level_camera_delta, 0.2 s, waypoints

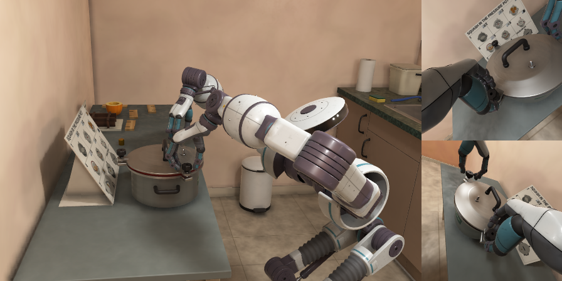R -103 581 1629, -1 100 0, -55 0 -84, 39, tips 21 28 153, 34 88 154, 9 88 154. L -63 580 1335, 1 100 1, 100 -1 -6, 40, tips 21 -28 154, 34 -88 155, 9 -88 155. Base. Camera 762, 1 34 94, 100 -4 0

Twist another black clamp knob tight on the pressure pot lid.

R500500500500454499499t500500500i500499500m500499500 L500501500498453501501t500501500i500500500m499500500
